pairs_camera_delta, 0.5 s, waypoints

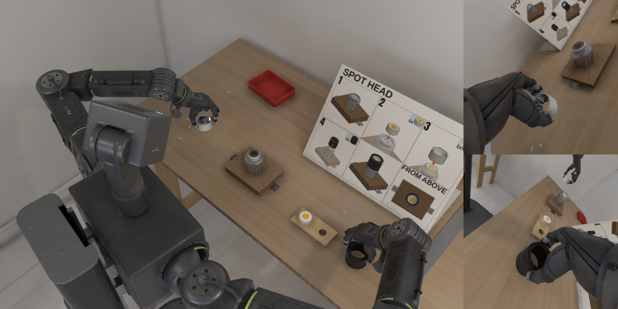R 317 244 1225, 4 65 76, -62 -58 53, 49, tips 12 8 105, 19 70 106, 5 69 105, -8 36 47, -18 35 43. L -79 -96 1449, 6 65 76, -93 32 -20, 37, tips 13 -13 104, 20 -62 105, 5 -63 105, -8 -36 47, -18 -35 42. Base. Camera 1156, -5 -65 -76

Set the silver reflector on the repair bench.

R: position x=+0 y=+0 z=+0 grip=-15 thumb thumb_x=+2 thumb_y=+22 thumb_z=-3 index index_x=-1 index_y=-11 index_z=-1 middle middle_x=+1 middle_y=-11 middle_z=-2 ring ring_x=+0 ring_y=-1 ring_z=+1 little little_x=+1 little_y=-1 little_z=+1 | L: position x=-64 y=-1 z=+70 rotation rx=-0.7 ry=-7.1 rz=-6.8 grip=-14 thumb thumb_x=+1 thumb_y=-11 thumb_z=-2 index index_x=-1 index_y=+6 index_z=-1 middle middle_x=+0 middle_y=+6 middle_z=-2 ring ring_x=+0 ring_y=+1 ring_z=+1 little little_x=+1 little_y=+1 little_z=+1 | base forward=+0 left=-1 turn_left=+0.0
